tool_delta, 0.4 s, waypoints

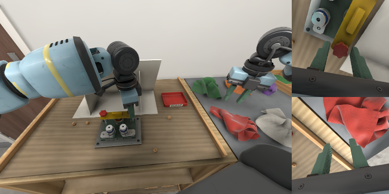R 354 286 313, 0 100 0, 90 0 -44, 34. L -61 313 273, 0 100 0, -30 0 96, 40. Base. Camera 1289, 0 66 75, 100 0 0

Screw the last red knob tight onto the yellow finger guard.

R500500500 L500500500500500500460 B500500500
